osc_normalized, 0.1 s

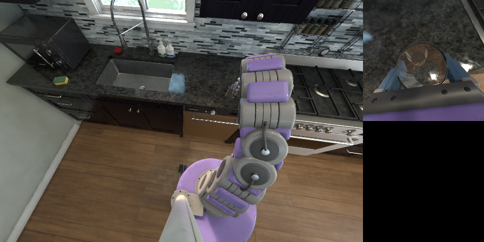R 683 -152 179, 65 -18 -74, -12 -98 13, 82. Base. Camera 37 150 848, 44 7 -89, 15 -99 0

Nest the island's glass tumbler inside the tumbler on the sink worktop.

[0.078, 0.010, -0.021, -0.026, 0.010, -0.006, -0.53, 0.000, 0.000, 0.000]
